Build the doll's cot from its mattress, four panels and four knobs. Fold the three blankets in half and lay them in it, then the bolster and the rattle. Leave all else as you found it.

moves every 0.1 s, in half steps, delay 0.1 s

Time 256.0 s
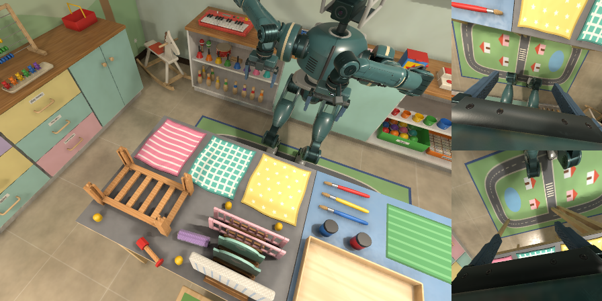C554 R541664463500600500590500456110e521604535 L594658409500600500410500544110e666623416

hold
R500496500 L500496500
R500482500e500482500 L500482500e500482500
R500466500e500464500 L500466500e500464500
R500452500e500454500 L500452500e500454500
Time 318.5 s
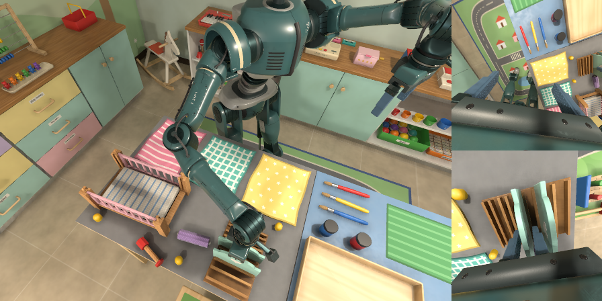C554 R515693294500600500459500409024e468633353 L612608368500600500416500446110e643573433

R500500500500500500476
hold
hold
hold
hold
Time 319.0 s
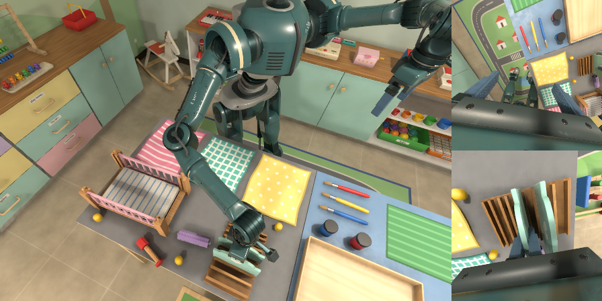C554 R515693294500600500459500409008e468633353 L612608368500600500416500446110e643573433

hold
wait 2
R500456500
R500414500
R492392503499502498500
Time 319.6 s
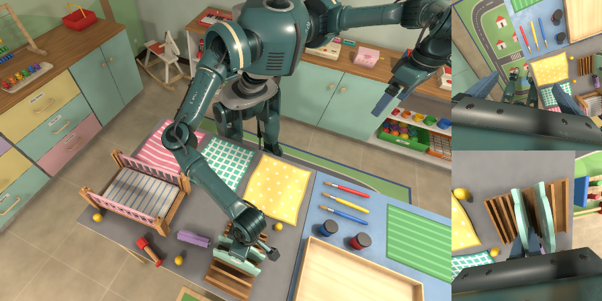C554 R515687294500600500459499409008e468632353 L612608368500600500416500446110e643573433

R482398510502506499500
R468406517502512499500
R453416524500516500500
R436430534500522500500
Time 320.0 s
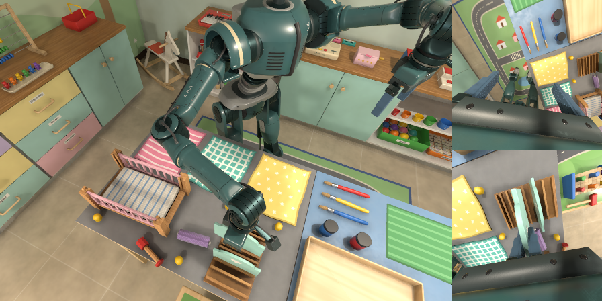C554 R510666297500600500454500411008e462624353 L613608368500600500416500446110e643573433

R426446542500526500500
R416464545502530499500
R412474547502532499500
R409482548500534500500
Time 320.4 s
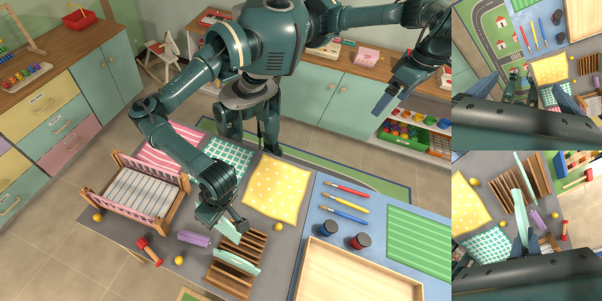C554 R493656306500600500437500422008e448616361 L612608368500600500416500446110e643573433

R409484548501534502500
R409486548500534500500
R409488548500534500500
R406492547500534500500
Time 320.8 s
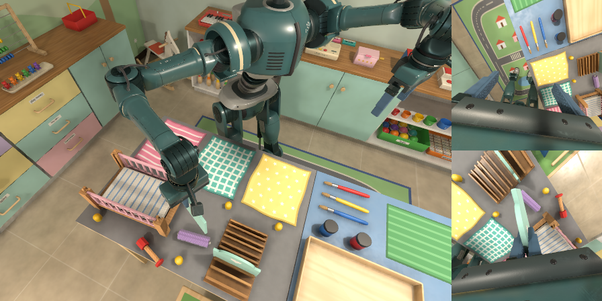C554 R474653316500600499420500441008e433603376 L612608368500600500416500446110e643573433

R406492547500534500500
R406494547500534500500
R408496546500534500500e484456571
R406498547501536502500
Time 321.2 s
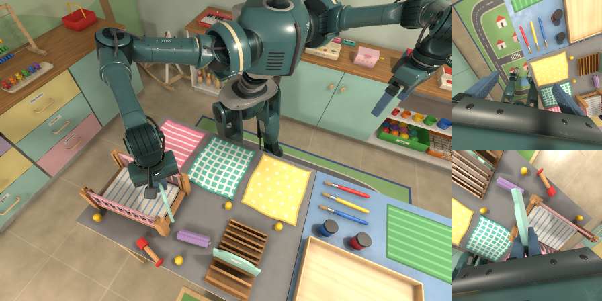C554 R454652326500600499407500463008e426587393 L612608368500600500416500446110e644573433

R406500547501536502500
R410500545500534500500
R411500543500534500500
R411500543500536500500
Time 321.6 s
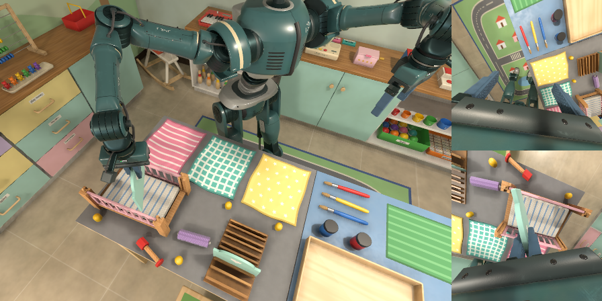C554 R435652336500600499401500488008e424580407 L612608368500600500416500446110e644573433

R411502543501536502500
R409504543501534502500e498498537
R408506546500534500500
R406506547500532500500
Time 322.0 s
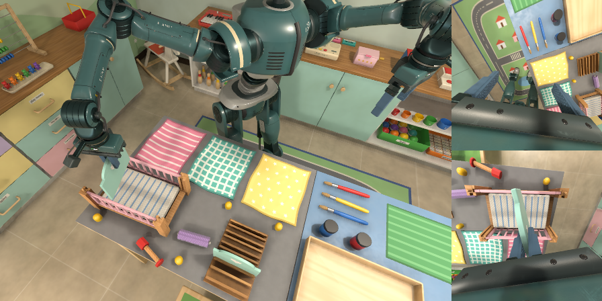C554 R415653345500600500401500514008e424578416 L613608368500600500416500446110e644573433

R408508546501528502500
R409518543501522502500
R419526540500516500500
R450520526500508500500
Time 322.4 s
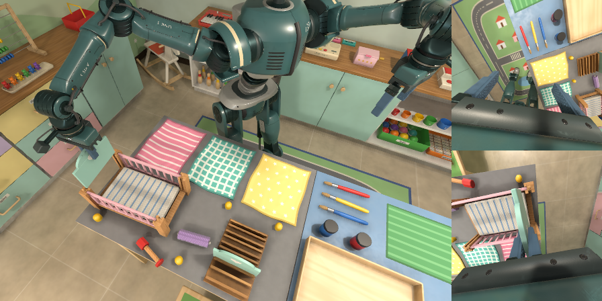C554 R396656354500600500406500533008e424579420 L613608368500600500416500446110e644573433

hold
R502500499501500502500
hold
R500500500
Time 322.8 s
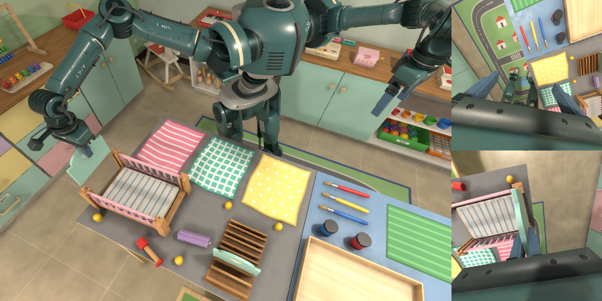C554 R392658356500600500406500535008e423580421 L613608368500600500416500446110e644573433

hold
R504504501
R509508501
R510510503
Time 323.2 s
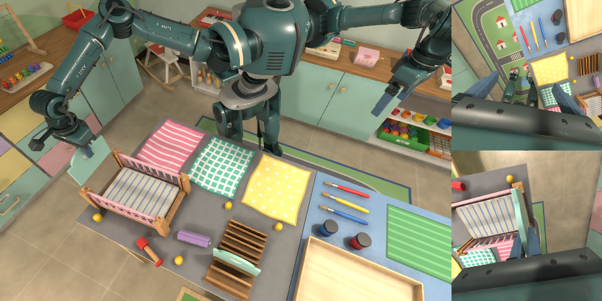C554 R392658356500600500406500535008e423580421 L612608368500600500416500446110e644573433

R508510504
R505512503e497510503
R500512500
R499512498
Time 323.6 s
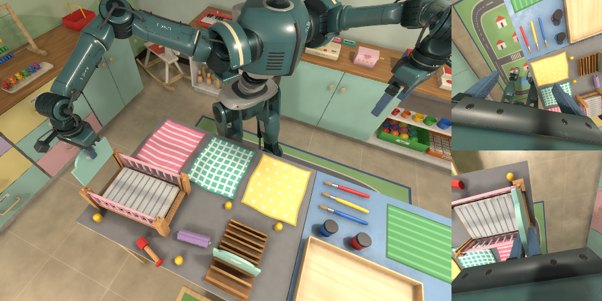C554 R393661357500600500406500535008e423581421 L612608368500600500416500446110e644573433

R500512500
hold
R500502500
R500500500
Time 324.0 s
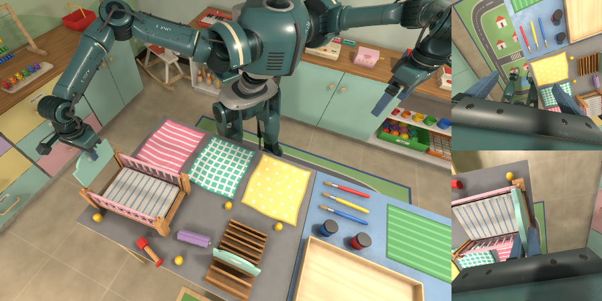C554 R393663357500600500406500535008e423582421 L612608368500600500416500446110e643573433

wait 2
R500502500
R500506500
R500510500
R500510500
R500508500
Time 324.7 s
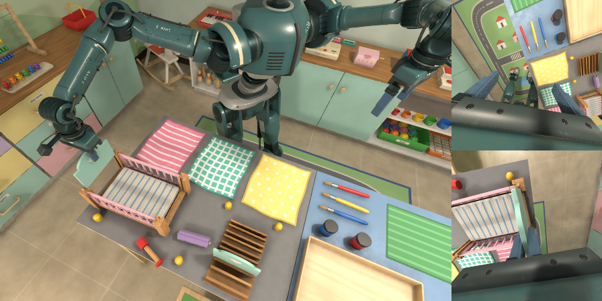C554 R393664357500600500406500535008e423583421 L612608368500600500416500446110e643573433

R502508499
R502506499
hold
R500500500499498498500
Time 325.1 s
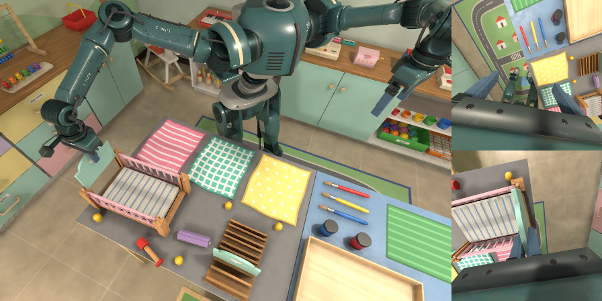C554 R393666357499600500407500536008e422583420 L612608368500600500416500446110e643573433

hold
hold
hold
hold
R502514499
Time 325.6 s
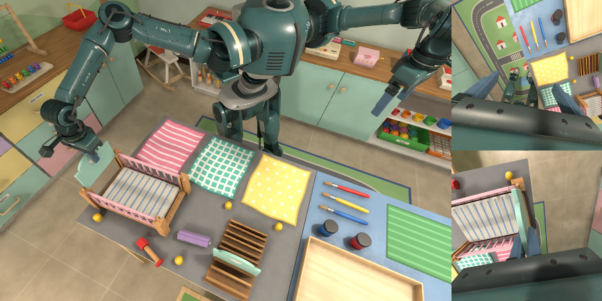C554 R393666357500600500406500535008e422583420 L612608368500600500416500446110e643573433

R502528499
R502534499
R502534499
R503534501
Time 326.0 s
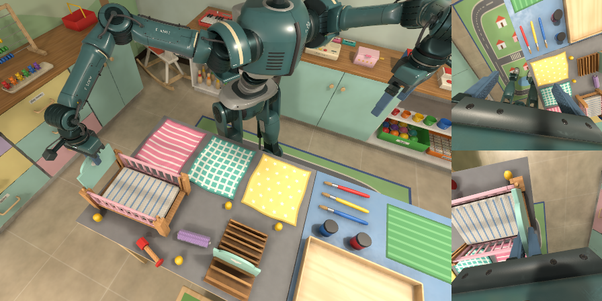C554 R393671357500600500407500536008e422585419 L612608368500600500416500446110e643573433

R502534499
R502534499
R502534499
R502534499
